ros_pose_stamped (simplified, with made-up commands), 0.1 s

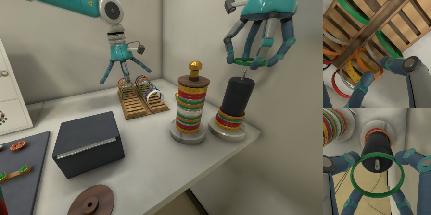R 508 54 1008, 0 0 -100, 28 -96 0, 63, tips 0 -38 123, 39 0 123, 0 38 123, -38 0 123. L 478 440 900, 8 -5 -100, -54 -84 0, 16, tips 0 15 123, 96 0 108, 0 -15 123, -93 0 111. Base. Head 34 31. Camera 151 50 1065, 70 48 -52, 56 -83 0
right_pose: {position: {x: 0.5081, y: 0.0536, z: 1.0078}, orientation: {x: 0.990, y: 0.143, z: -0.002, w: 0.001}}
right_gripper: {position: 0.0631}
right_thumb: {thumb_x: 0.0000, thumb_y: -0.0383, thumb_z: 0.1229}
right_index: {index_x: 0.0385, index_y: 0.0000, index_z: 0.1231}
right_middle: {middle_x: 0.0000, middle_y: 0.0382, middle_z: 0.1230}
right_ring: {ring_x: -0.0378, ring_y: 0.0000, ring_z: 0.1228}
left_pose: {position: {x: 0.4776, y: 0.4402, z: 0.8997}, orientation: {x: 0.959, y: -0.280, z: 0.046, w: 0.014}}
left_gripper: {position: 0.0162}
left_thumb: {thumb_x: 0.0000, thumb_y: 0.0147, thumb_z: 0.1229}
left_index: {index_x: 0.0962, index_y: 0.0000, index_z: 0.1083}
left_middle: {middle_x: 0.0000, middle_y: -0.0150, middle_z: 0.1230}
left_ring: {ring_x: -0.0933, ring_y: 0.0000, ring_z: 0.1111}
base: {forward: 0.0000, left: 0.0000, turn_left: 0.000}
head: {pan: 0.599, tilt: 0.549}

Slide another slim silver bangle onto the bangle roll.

right_pose: {position: {x: 0.5078, y: 0.0544, z: 1.0082}, orientation: {x: 0.990, y: 0.143, z: -0.001, w: 0.001}}
right_gripper: {position: 0.0482}
right_thumb: {thumb_x: 0.0000, thumb_y: -0.0349, thumb_z: 0.1224}
right_index: {index_x: 0.0325, index_y: -0.0020, index_z: 0.1217}
right_middle: {middle_x: 0.0010, middle_y: 0.0332, middle_z: 0.1221}
right_ring: {ring_x: -0.0328, ring_y: -0.0015, ring_z: 0.1218}
left_pose: {position: {x: 0.4771, y: 0.4402, z: 0.9001}, orientation: {x: 0.959, y: -0.279, z: 0.047, w: 0.014}}
left_gripper: {position: 0.0165}
left_thumb: {thumb_x: 0.0000, thumb_y: 0.0148, thumb_z: 0.1229}
left_index: {index_x: 0.0963, index_y: 0.0000, index_z: 0.1084}
left_middle: {middle_x: 0.0000, middle_y: -0.0149, middle_z: 0.1227}
left_ring: {ring_x: -0.0964, ring_y: 0.0000, ring_z: 0.1081}
